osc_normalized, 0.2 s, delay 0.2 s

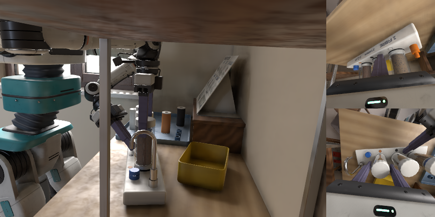R 498 -143 163, 0 0 -100, -14 99 0, 69. L 418 -32 57, 71 -20 -67, 26 96 0, 0. Base. Camera 707 -806 381, -23 95 -21, 97 24 5

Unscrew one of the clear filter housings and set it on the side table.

[0.001, 0.001, -0.002, -0.001, 0.000, -0.581, -0.08, 0.000, 0.000, 0.000, 0.000, 0.000, 0.000, 1.00, 0.000, 0.000, 0.000]
